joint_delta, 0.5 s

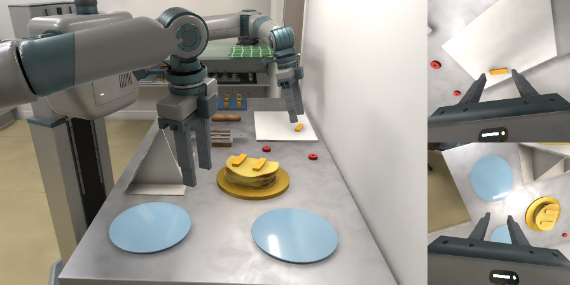R joints 99 53 -87 101 -79 94 -132, 600 -312 150, 0 11 -99, 0 99 11, 50. L joints 95 57 -96 112 -101 79 -122, 622 326 58, 26 0 -97, -2 100 0, 75. Torso joints 650. Camera 913 -831 478, -43 81 -41, 89 46 -2

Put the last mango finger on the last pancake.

L467491490481470471500500
